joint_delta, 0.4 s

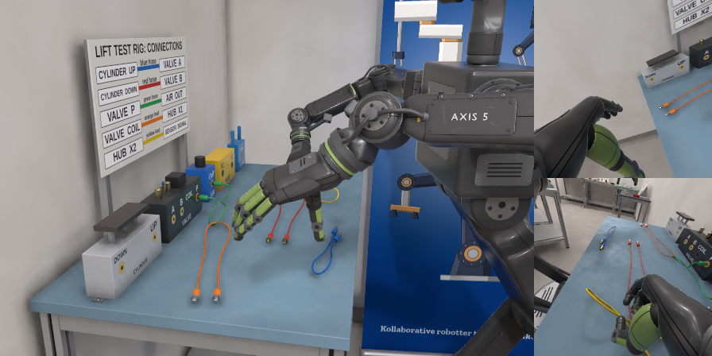R joints 94 84 -119 89 138 -71 -70, 317 -399 43, -38 19 -91, 44 90 0, 10, tips 18 29 106, 18 64 107, 6 43 74, -10 40 66, -21 39 60. L joints 15 101 -15 125 78 -42 45, 434 339 204, 13 -21 -97, -99 0 -14, 96, tips 15 12 123, 21 -106 124, 4 -106 125, -13 -107 122, -28 -104 102. Torso joints 447. Base. Camera 449 1017 487, 1 -96 -29, -100 -1 0

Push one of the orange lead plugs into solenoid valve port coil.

R493496501498500497491501t500500500i500500500m500500500r500500500l500501500 B500500500
